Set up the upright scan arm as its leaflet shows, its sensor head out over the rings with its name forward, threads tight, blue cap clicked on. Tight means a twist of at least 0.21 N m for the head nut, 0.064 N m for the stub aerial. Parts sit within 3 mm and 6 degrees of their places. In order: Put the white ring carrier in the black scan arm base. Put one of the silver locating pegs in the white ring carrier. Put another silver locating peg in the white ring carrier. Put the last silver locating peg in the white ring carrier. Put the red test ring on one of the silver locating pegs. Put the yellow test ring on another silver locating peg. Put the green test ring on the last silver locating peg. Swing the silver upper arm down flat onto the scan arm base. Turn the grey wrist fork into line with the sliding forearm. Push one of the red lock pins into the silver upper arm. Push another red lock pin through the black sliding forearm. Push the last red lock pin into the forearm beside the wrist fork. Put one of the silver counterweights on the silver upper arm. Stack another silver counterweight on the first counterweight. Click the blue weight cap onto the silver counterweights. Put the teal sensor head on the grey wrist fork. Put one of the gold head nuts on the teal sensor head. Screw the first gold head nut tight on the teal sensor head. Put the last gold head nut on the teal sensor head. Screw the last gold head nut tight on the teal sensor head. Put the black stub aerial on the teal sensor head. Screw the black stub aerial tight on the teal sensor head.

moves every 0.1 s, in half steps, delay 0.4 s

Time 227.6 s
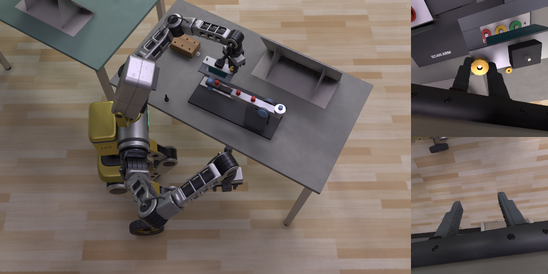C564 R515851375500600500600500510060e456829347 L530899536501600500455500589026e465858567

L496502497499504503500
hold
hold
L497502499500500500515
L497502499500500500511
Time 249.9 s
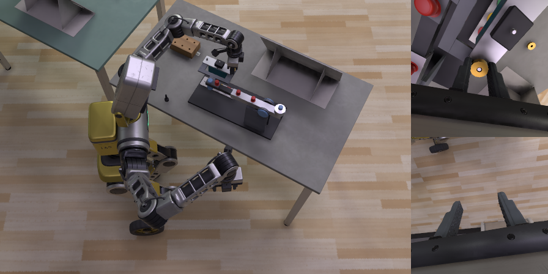C564 R515851375500600500600500510060e456828347 L529900536499600500512500599026e466859567

L501498502
L501484502
L500468504500498500500
L502452530501484502500
L504452563501470502500
L505480587500462500500e479486513
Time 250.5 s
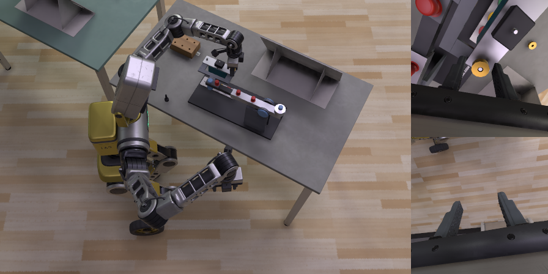C564 R515851375500600500600500510060e456828346 L529900535500600499512501599044e466859567

L507518599500460500500e478504518
L508548597500460500500
L506570589500460500500
L505582578502462499500
L505588569502462499500
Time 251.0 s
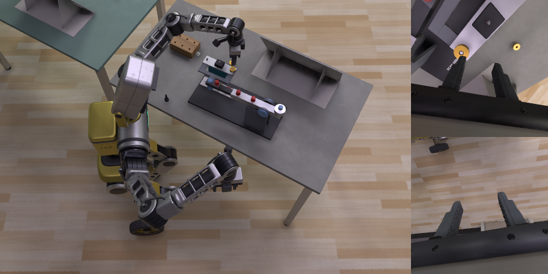C564 R515851375500600500600500510060e456829347 L530891547500600500494500600044e464855568

L504592563502460499500
L504596558500460500500
L504600552500462500500
L504600545502462499500
L504590534502462499500
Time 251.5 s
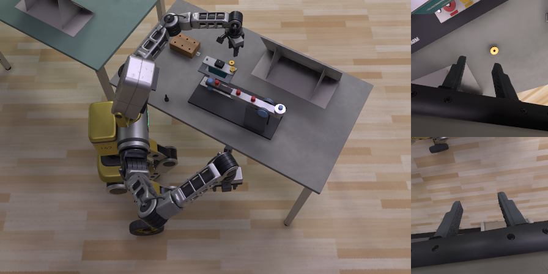C564 R515851375500600500600500510060e457829347 L532909570500600499458500591044e460863572

L501574524500464500500
L502542513500476500500
hold
L500500500
hold
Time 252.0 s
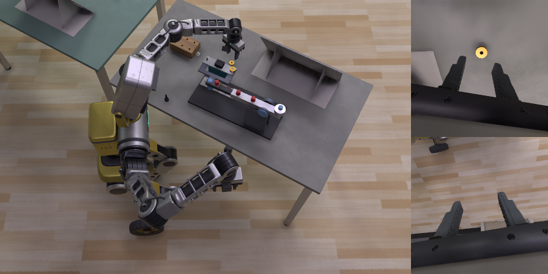C564 R515851375500600500600500510060e457829347 L532935583500600500428500570044e462873571

L500502500
L500518500
L498538501
L498550501
L500550500
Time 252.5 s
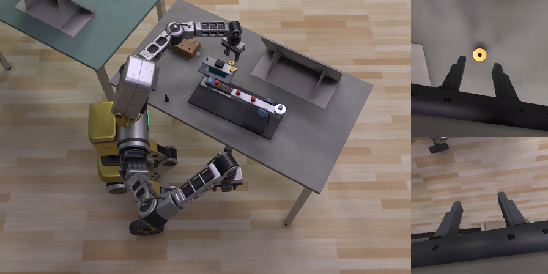C564 R515851375500600500600500510060e457829347 L532941584500600500421500562044e463876571

L502542499502502499500
L500530500
L500516500
hold
hold
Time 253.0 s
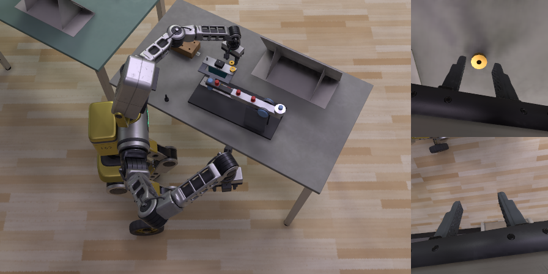C564 R515851375500600500600500510060e457829347 L532950584499600500421500562044e464880570

hold
L500500500500500500460
L500500500500500500460
L500500500500500500460
L500500500500500500490
L500490500500500500490
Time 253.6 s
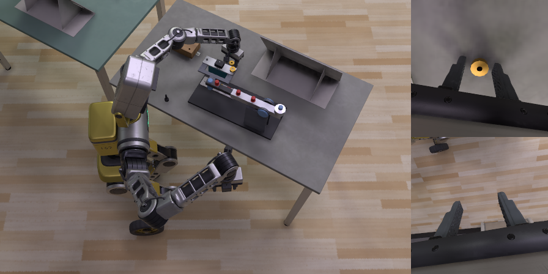C564 R515851375500600500600500510060e457829347 L532955584500600501422500562044e464882569

L500476500500500500490
L500458496499490498500
L501444488499476498500
L501434479500468500500e494464510
L501432470498464501500
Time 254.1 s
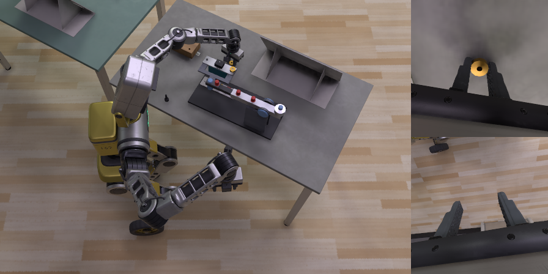C564 R515851375500600500600500510060e457829347 L532954584500600501422499563026e464882569

L501432466498464501500
L502432463500464500500
L503430461501464502500
L502432459500464500500
L502434459500464500500
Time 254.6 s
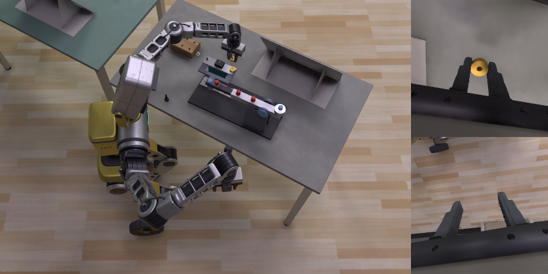C564 R515851375500600500600500510060e457829347 L533939580501600500410500544026e461874572

L501434462498462501500
L502434459498462501500
L504434458500464500500
L504434458500464500500
L502436459500464500500
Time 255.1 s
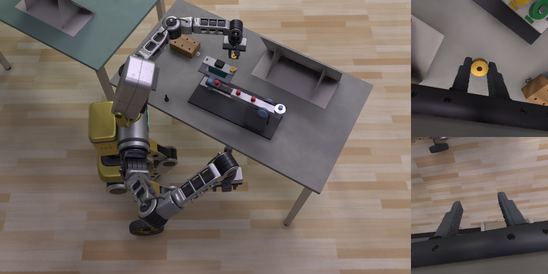C564 R515851375500600500600500510060e457829347 L533921570501600501401500512026e461867572

L502444463500464500500
L501452470500464500500
L501468479498472501500e508480489
L500486491500486500500e500484496
L501498497e499492498
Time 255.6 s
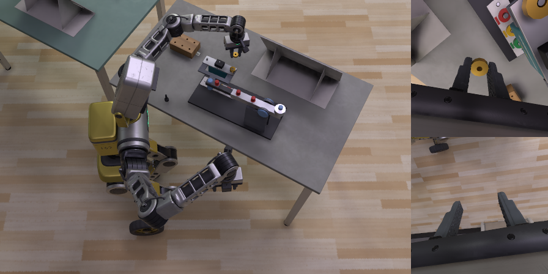C564 R515851375500600500600500510060e457829347 L534903559500600500402500478026e463860569

hold
hold
B498500505
B492500518
B483499536
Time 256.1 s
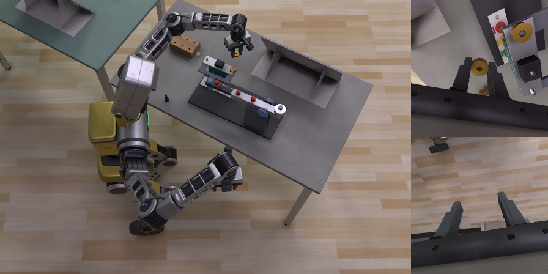C564 R515851375500600500600500510060e456829347 L534896554500600501409501459026e465856567

R497498504 L496498504 B475499551
B471499560
L496498502 B472499561
B475498554
B481499539
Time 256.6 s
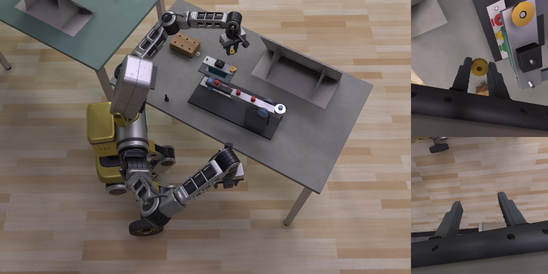C564 R516851380500600500599500515060e459829349 L526896560500600501411500455026e455856569

L503500496 B490500521
hold
R504502498 L506502499
hold
hold
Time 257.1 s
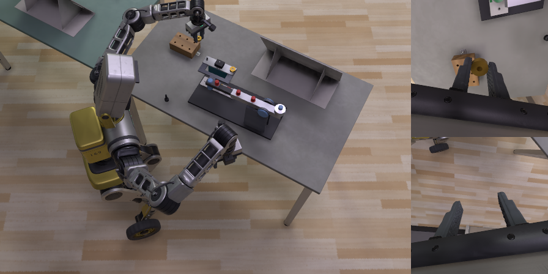C564 R514851399500600500594500534060e465828358 L488896578501600500422501438026e417856573

hold
hold
hold
L501498497500498500500
L504496489500484500500
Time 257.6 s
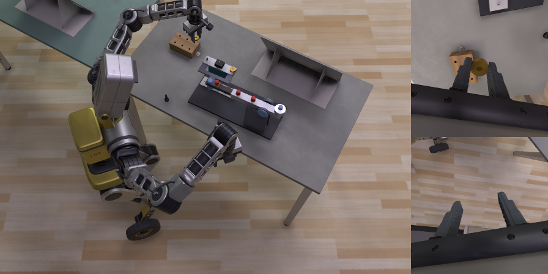C564 R515851400500600500594500535060e466829358 L487896579500600501422500437026e416856573

L506494481500472500500
L509492473500466500500
L511490468500464500500
L513488462500462500500
L513486460500464500500
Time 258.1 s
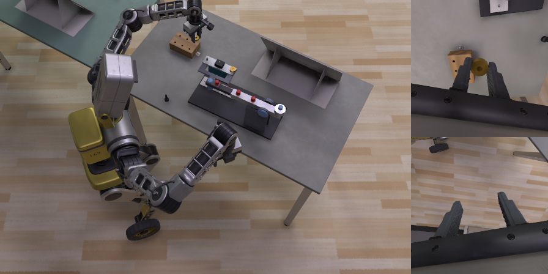C564 R515851400500600500593500535060e466829358 L487896578500600501428500431026e417856573

L513486460499464498500
L513488460499464498500
L513490458500464500500
L514490457500464500500
L514490457500464500500
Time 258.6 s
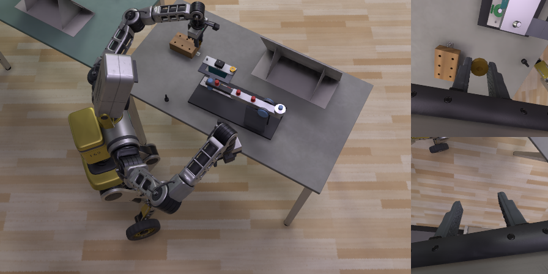C564 R515851400500600500594500535060e466829358 L490893568500600501454501411026e420854571

L513494460500464500500
L512498465500464500500
L511500468500462500500
L508506476500462500500
L505512484500466500500
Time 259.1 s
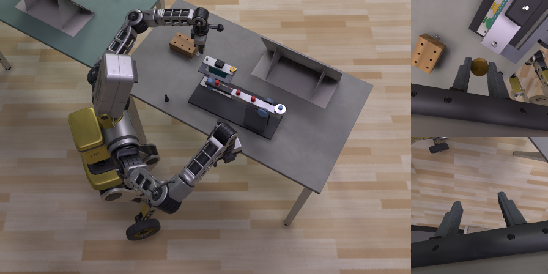C564 R515851400500600500593500535060e466829358 L494890557500600501486501401026e424851567

L503510492499480498500
L501504497
hold
hold
L513510504499500503500
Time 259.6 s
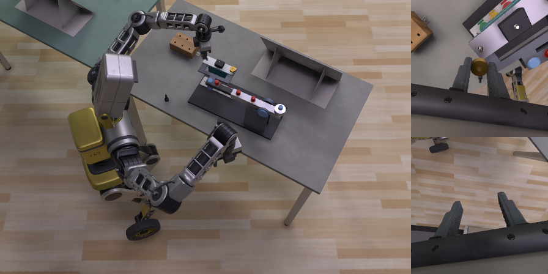C564 R515851400500600500593500535060e466829358 L497892550500600501519501402026e427851565

L522518509
L519522506
L508520503
L501516502
L498514501
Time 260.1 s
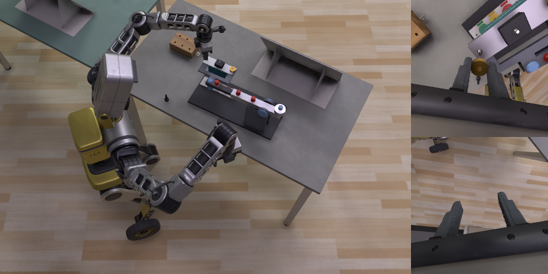C564 R515851400500600500593500535060e466829358 L498893551499600500520500402026e428851565

L500514500
L500516500e496500502
L500510500
hold
hold
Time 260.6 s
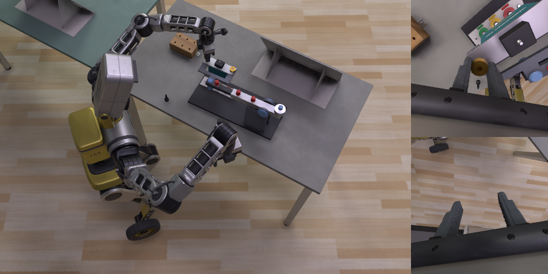C564 R515851400500600500593500535060e466829358 L500898552500600500520500402026e430854564

L500504500500546500500
L500504500500592500500
L500504500500612500500
L500504500500614500500
L500504500500614500500
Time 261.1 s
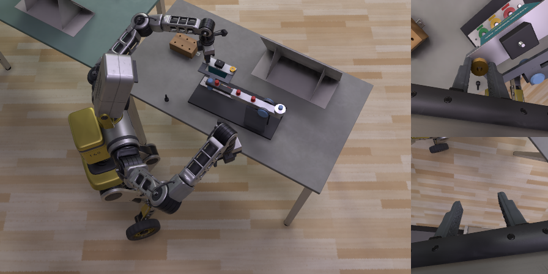C564 R515851400500600500594500535060e466829358 L500899552500600500516500401026e430854564

L500504500500612500500
L500504500498612501500
L500504500498614501500e500502500
L500504500500614500500
L500504500500614500500
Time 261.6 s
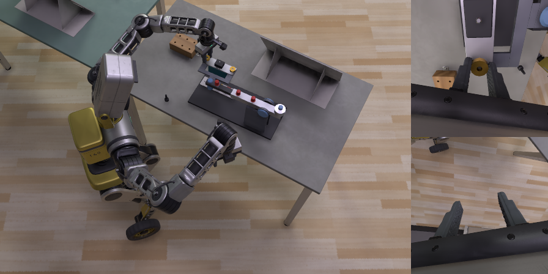C564 R515851400500600500593500535060e466829358 L500899552500600500425500434026e430856565

L500504500500614500500
L500504500500614500500
L500504500500614500500
L500504500500614500500
L500504500500614500500
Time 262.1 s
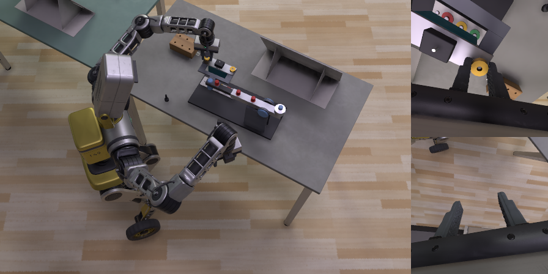C564 R515851400500600500593500535060e466829358 L500899552500600500405500531026e430857565

L500504500500606500500
L500504500500566500500
L500504500501526502500
hold
hold
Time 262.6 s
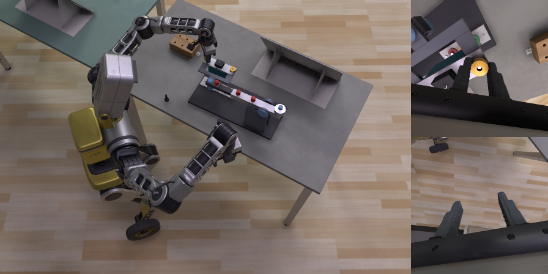C564 R515851400500600500593500535060e466829358 L500899552500600500478500598026e430858565

L500504500500500500515
L500504500500500500511
hold
hold
hold
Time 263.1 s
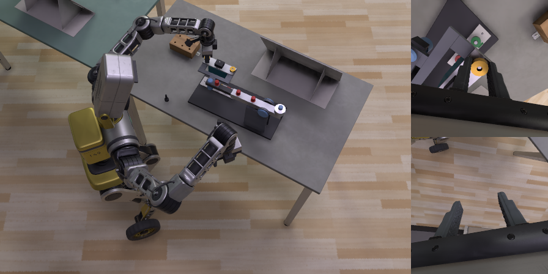C564 R515851400500600500593500535060e466829358 L500899552500600500498500600026e431859565

L499498498
L498498496500492500500e496488500
L499498498500454500500e496488500
L500498500500414500500
L500500500500394500500
L500500500500390500500
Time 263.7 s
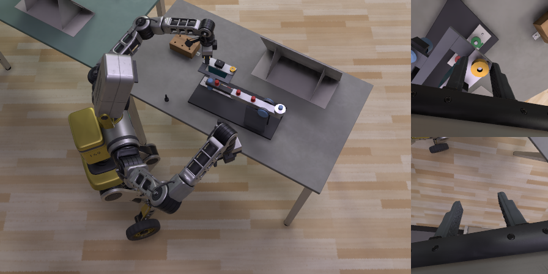C564 R515851400500600500594500535060e466829358 L500900551500600500498500600037e431859565

L500500500500388500500
L500500500500388500500
L502500499500390500500
L502500499500390500500
L500500500500388500500
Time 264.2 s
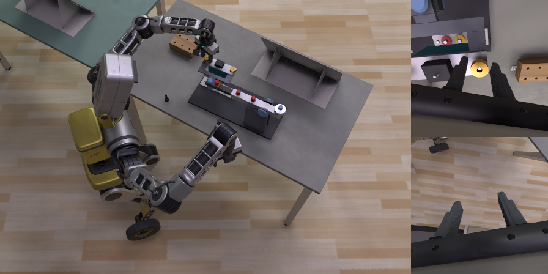C564 R515851400500600500593500535060e466829358 L500900551500600500425500566037e430857565

L500500500500388500500e496490500
L500500500500390500500
L500500500502390499500
L500500500502390499500
L500500500500388500500
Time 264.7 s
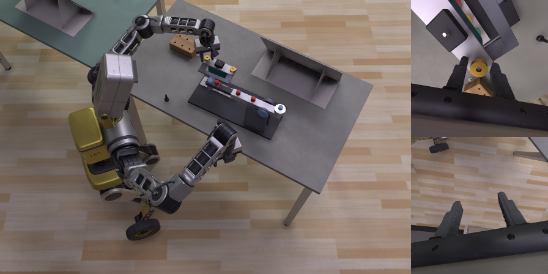C564 R515851400500600500594500535060e466829358 L500900551499600500405499469037e430857565

L500500500500388500500
L500500500500390500500
L500500500500390500500e496486497
L498500501500388500500
L500498500500388500500
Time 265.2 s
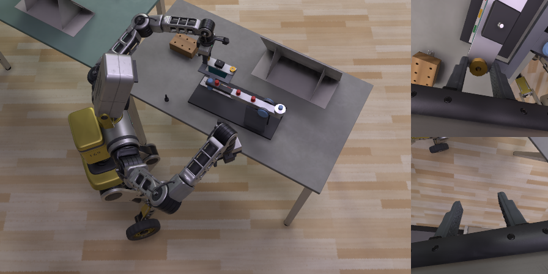C564 R515851400500600500593500535060e466829358 L500900551500600500477500403037e430855565

L500500500500390500500
L500500500500390500500
L500500500500390500500
L500500500500390500500
L500500500501388502500
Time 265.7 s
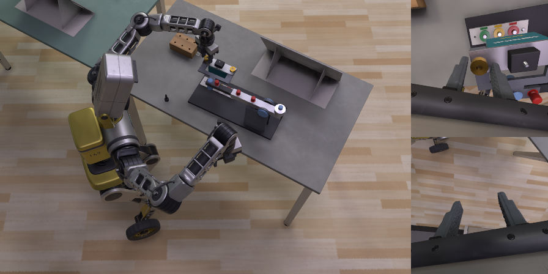C564 R515851400500600500594500535060e466829358 L500900551500600500571500430037e429853564

L499500498501388502500
L500500500500390500500
L500500500500390500500
L500500500500396500500e498486496
L500500500500434500500
